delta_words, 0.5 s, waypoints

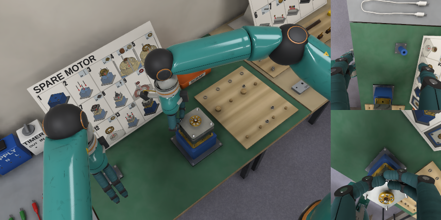R -35 653 405, 10 99 -1, 16 0 99, 0, tips 0 -9 129, 12 4 128, -12 10 131. L -217 607 237, 0 100 0, -57 0 82, 126, tips 0 76 146, 12 -74 147, -12 -74 147. Base. Camera 778, -9 82 56, 99 11 0

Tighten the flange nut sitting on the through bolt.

R right 2 away 3 tipaway 3 cw 30t500500499i500500500m500500500 L right 0 close 1t500500500i500500500m500500500
